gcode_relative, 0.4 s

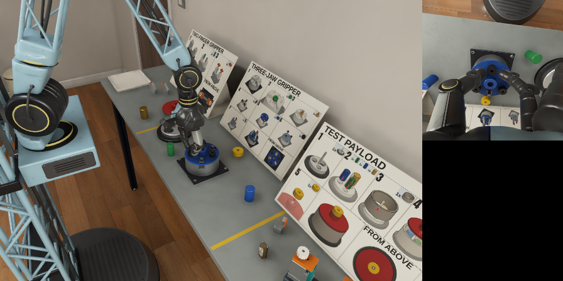R 472 -124 109, 0 0 -100, -11 99 0, 24, tips 0 -25 176, 30 125 157, 0 23 178, -30 125 157. Camera 153 -910 784, 36 71 -61, 89 -45 0

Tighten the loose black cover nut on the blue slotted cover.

G91 G1 X0.0 Y0.2 Z0.3 A-0.1 B0.1 C42.2 S22.6
M100 (thumb) 0.0 1.9 -0.2
M100 (middle) 0.0 -2.8 0.0
